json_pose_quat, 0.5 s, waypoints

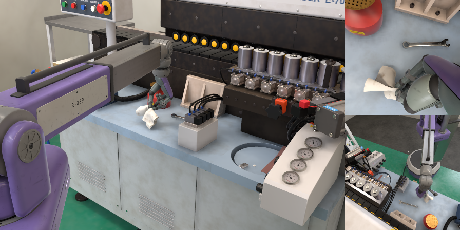R 372 720 109, -59 -13 -79, 77 18 -61, 0, tips 16 45 119, 23 57 122, 6 54 121, -8 29 64, -17 31 56. Camera 297 -590 669, 11 90 -41, 99 -11 2
{"arm": {"position": [0.372, 0.720, 0.109], "rotation": [0.203, -0.591, -0.740, 0.248], "gripper": 0.000, "thumb": [0.016, 0.045, 0.119], "index": [0.023, 0.057, 0.122], "middle": [0.006, 0.054, 0.121], "ring": [-0.008, 0.029, 0.064], "little": [-0.017, 0.031, 0.056]}}

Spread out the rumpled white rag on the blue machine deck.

{"arm": {"position": [0.345, 0.720, 0.115], "rotation": [0.318, -0.644, -0.626, 0.302], "thumb": [0.017, 0.056, 0.114], "index": [0.022, 0.050, 0.120], "middle": [0.006, 0.049, 0.119], "ring": [-0.008, 0.029, 0.062], "little": [-0.016, 0.031, 0.058]}}
